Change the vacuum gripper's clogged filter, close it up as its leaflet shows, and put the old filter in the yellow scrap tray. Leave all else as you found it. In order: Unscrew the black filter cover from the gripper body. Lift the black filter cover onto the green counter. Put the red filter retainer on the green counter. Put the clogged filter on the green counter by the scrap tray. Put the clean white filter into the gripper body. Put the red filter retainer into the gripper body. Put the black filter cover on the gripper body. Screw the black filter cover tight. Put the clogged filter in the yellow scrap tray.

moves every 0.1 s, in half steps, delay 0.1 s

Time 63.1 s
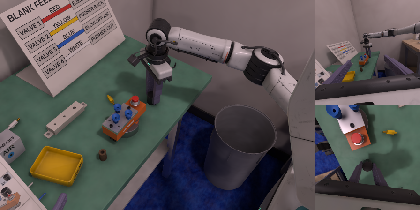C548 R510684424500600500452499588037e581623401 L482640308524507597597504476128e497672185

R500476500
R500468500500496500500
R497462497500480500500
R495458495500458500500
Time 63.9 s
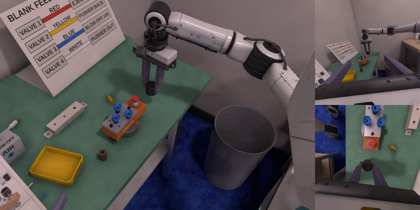C548 R507669421500600501412499547037e579616400 L482640308524507597597504476128e497672185

R485470483500422500500
R484472480500422498500
R484474478500422498500
R482474478500424500500
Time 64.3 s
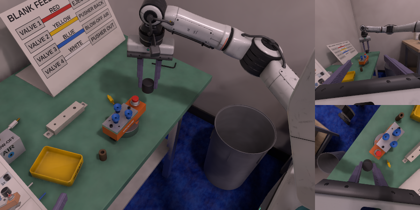C548 R504663416500600501401500489037e575613398 L482640308524507597597504476128e497672185

R481476475500422500500
R479478473500422500500
R476482470500422500500
R474486468500424498500
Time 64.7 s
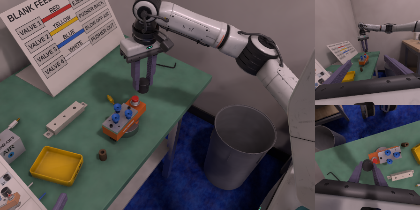C548 R499658410499600500424500435037e571611396 L482640308524507597597504476128e497672185

R476504470500434498500
R482522478500450500500
R490528490500472500500
R497526497
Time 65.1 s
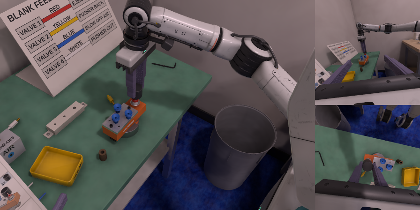C548 R496660406500600501453500412037e567611394 L482640308524507597597504476128e497672185

R500520500
R502514500
R500510500
R500508500
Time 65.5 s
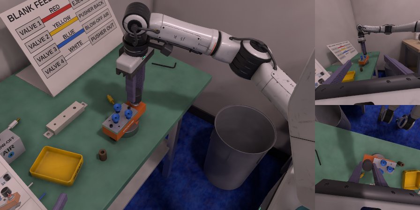C548 R495664405500600501454501411037e568613394 L482640308524507597597504476128e497672185

hold
R500500502500498500500
hold
R500500500
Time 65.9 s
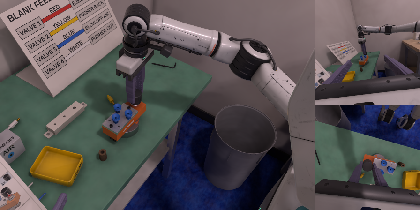C548 R495665406500600500455500411037e568614394 L482640308524507597597504476128e497672185

hold
R500504500
R500508500
R500510500
R500510500
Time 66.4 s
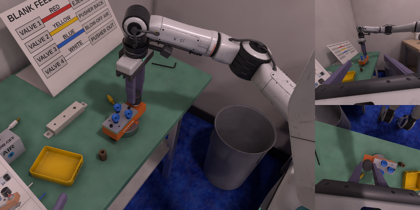C548 R495666406500600501455501411037e568614395 L482640308524507597597504476128e497672185

R500510500
R500508500
R500506502
R500504502500502500500
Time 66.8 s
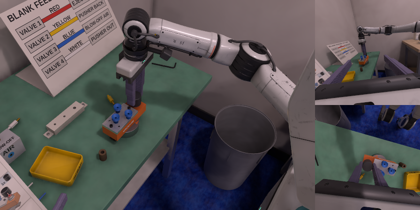C548 R495668405500600500455500411037e568615395 L482640308524507597597504476128e497672185

R500504502500514500500
R500504502500534500500
R500504502500562500500
R500504502500586500500
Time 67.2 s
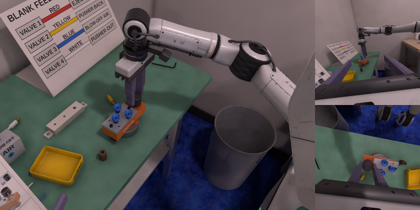C548 R495668405500600500444500417037e568615395 L482640308524507597597504476128e497672185

R500504502500600500500
R500504502500608500500
R500504500500610500500
R500504500500610500500
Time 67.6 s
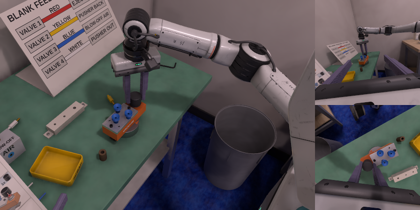C548 R495668406500600500401500485037e568616395 L482640308524507597597504476128e497672185

R498504500500610500500
R498504502500612500500
R498504502500612500500
R498504502500610500500
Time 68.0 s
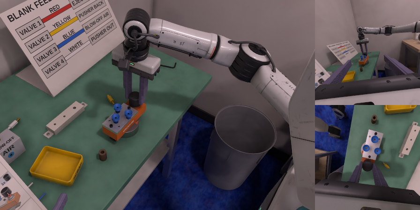C548 R495668406500600500416500554037e568616395 L483640308524507597597504476128e497672185

R498504502500610500500
R498504502500612500500
R498504502502612500500
R498504502502610500500
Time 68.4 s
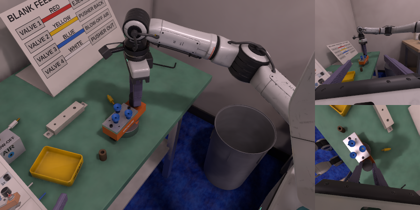C548 R496668405500600500495500600037e568616395 L483640308524507597597504476128e497672185

R498504502500610502500
R497504503500612502500
R497504503500612500500
R497504503500612500500
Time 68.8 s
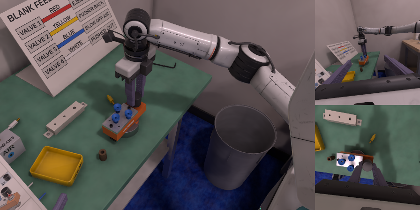C548 R496668405500600500570500571037e568617395 L482640308524507597597504476128e497672185

R497504503502612500500
R497504503502612500500e502496500
R497504503500610500500
R499504504500610500500
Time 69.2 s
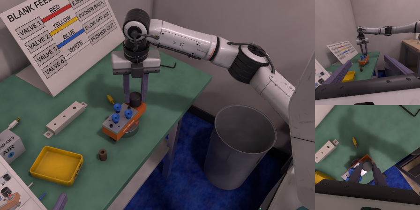C548 R495668405500600500600500506037e568617395 L482640308524507597597504476128e497672185

R499504504502612500500
R499504504500612500500
R499504504500612500500
R499504504502604500500
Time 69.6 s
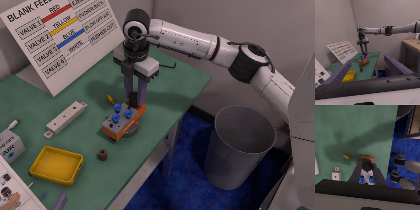C548 R495668405500600500564500423037e568617395 L482640308524507597597504476128e497672185

R500504502500564500500
R500504502500522500500
hold
hold
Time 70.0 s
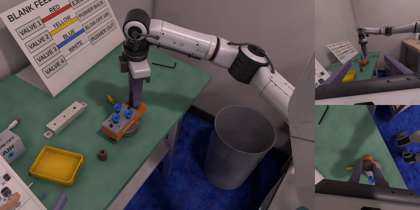C548 R495668405500600500530500405037e568618395 L482640308524507597597504476128e497672185

R500500500
hold
hold
hold
R500500500500500500510
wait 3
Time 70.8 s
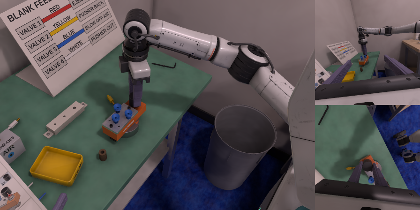C548 R495668405500600500530500405047e568618395 L482640308524507597597504476128e497672185

R500502502500484500500
R500502502500442500500
R500502500500406500500
R500500500500392500500
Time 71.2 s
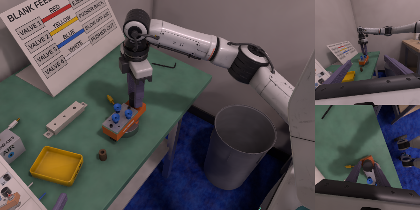C548 R495669406500600500556500417047e568617395 L482640308524507597597504476128e497672185

R500500500502390500500
R500500500502390500500
R500500500500390500500
R500500500500390500500
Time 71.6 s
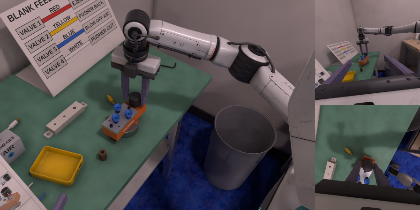C548 R495669406500600500599500486047e568617395 L482640308524507597597504476128e497672185

R500500500500390500500
R500500500500392500500
R500500500500392500500
R500500500500390500500
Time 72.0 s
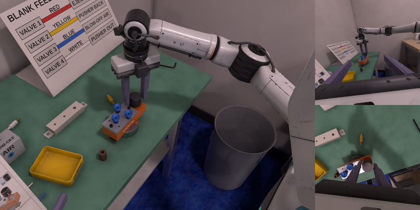C548 R495669406500600500577500564047e568616395 L482640308524507597597504476128e497672185

R500500500500390500500
R500500500500390500500
R500498500500390500500
R500498500500390500500
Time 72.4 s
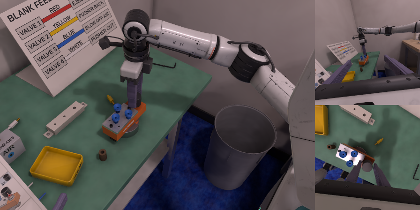C548 R495669406500600500503500600047e568616395 L482640308524507597597504476128e497672185

R500500500500392500500
R500500500500392500500
R500500500500390500500
R500500500500390500500
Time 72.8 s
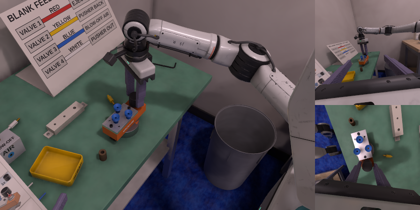C548 R495668406500600500436500577047e568616395 L482640308524507597597504476128e497672185

R500500500500390500500
R500500500500390500500
R500500500500408500500
R500500500500452500500
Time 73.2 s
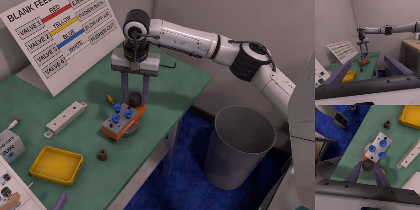C548 R495668406500600500400500504047e568615395 L482640308524507597597504476128e497672185

R500500500500486500500
hold
R500500500500500500485
hold
hold
